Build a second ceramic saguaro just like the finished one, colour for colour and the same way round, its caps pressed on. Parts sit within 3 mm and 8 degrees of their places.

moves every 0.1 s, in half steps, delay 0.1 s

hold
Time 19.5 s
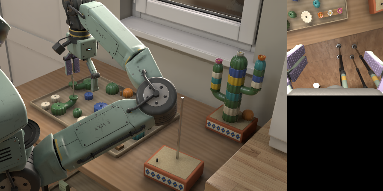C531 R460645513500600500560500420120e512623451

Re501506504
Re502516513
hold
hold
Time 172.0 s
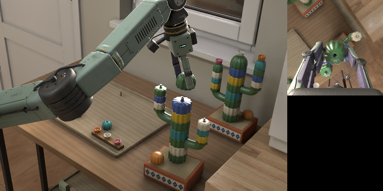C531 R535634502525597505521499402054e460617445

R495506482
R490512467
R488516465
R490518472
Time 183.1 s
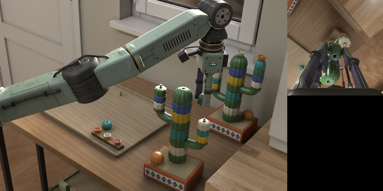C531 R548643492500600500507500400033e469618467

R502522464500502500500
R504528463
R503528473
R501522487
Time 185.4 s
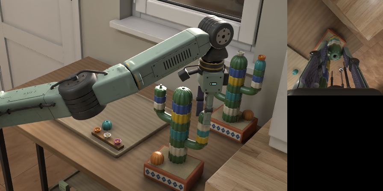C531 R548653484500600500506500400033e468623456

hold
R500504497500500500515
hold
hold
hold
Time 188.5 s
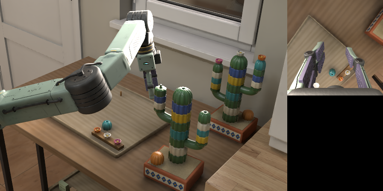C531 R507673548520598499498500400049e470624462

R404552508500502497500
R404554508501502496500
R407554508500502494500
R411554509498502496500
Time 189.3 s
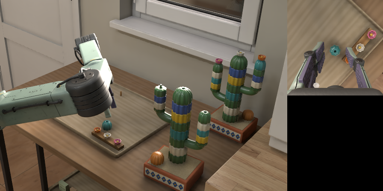C531 R473694551526596499495500400049e471626463

hold
hold
R500516500
R500536500
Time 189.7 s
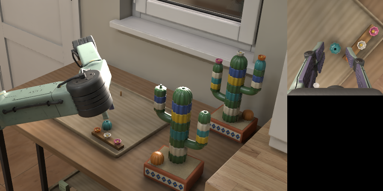C531 R473694551526597499495500400049e471627463

R501546501500498500500
R501548501
R500540500
R499530499500500500475
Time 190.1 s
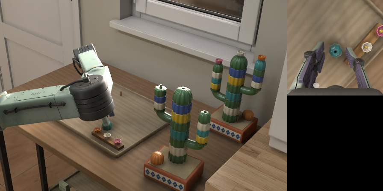C531 R473704551526597499495500400049e473631464

R500516500
hold
hold
hold
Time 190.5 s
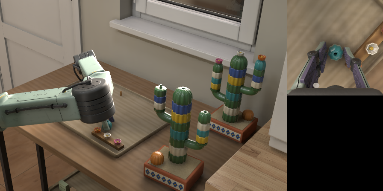C531 R473707551526597499496500400035e473632465

R500500500
hold
hold
R503478497
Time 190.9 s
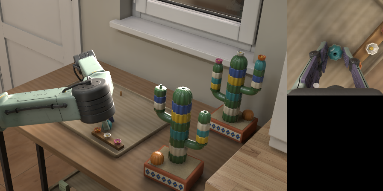C531 R473707551526597499495500400034e473632465

R508456491
R519432479500498500500
R530420470
R538412461499498501500
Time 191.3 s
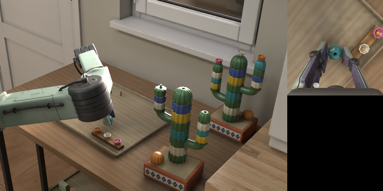C531 R475699549526596499496500400034e471628461

R540414455499496501500
R546414452
R547416451499498499500
R548418449499498499500
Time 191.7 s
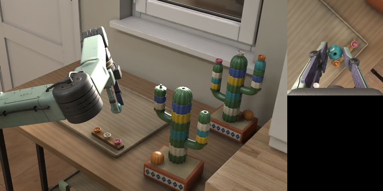C531 R485677539526597500498500400034e464621447

R551418449499496499500
R553418448
R550420448499498499500e483494477
R548422449500496500500e492502485
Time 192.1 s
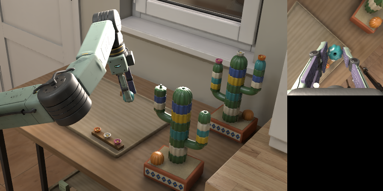C531 R494662529526597500501500400034e459618442

R551422446e491496486
R551420446499498499500e494496495
R550422448e499498501
R551422449499498499500e502496507
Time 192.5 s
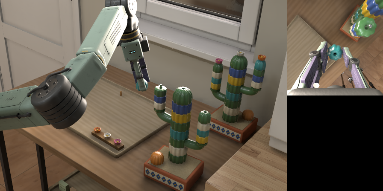C531 R506642516526597501503500400034e457618439

R548426452499496499500e505494512
R540438458e503494511
R531454469e506498514
R518476484499500499500e506500511
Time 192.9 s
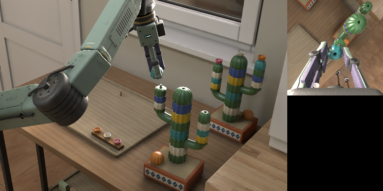C531 R515628506526597502505500400034e459617441

R507492495e504502504
hold
hold
hold
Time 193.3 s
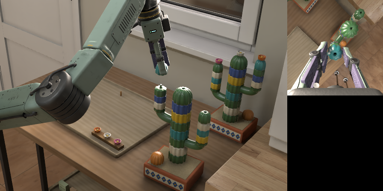C531 R517626505526596501506500400034e459617442

hold
R499518501e492500490
R501534501e491504483
R500538500500498500500e490504481
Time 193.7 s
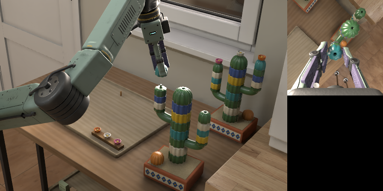C531 R517629505526596501505500400034e458617440

R500532500e493506483
R500524500
R500518500
R500514500
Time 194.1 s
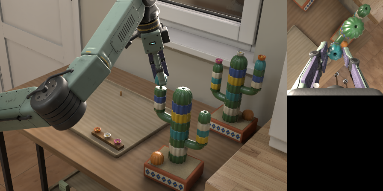C531 R517635505526596502506500400034e457619438

R500512500
hold
hold
hold
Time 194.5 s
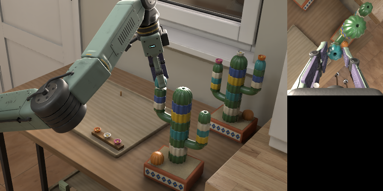C531 R517636505526596502506500400034e457620437

hold
R500506497
R501510496
R501512496
R503514497
R503514497
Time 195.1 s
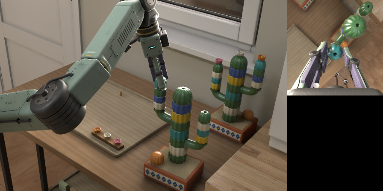C531 R517637505527596502507500400034e457620437

hold
hold
hold
R503504497
R504502496
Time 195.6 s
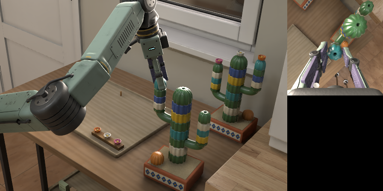C531 R517638505526596502507500400034e457621436

hold
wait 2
R501502499
R500504500500502500515
hold
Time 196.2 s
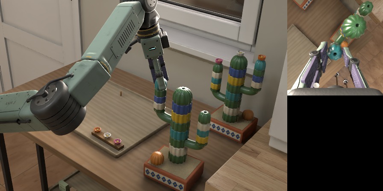C531 R517637505526596502506500400034e457620436

hold
hold
hold
hold
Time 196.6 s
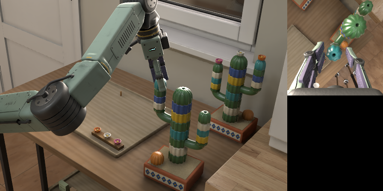C531 R517638505526596502506500400049e457621436

hold
hold
R483486501
R466476502500502500490
R448478507500512500500
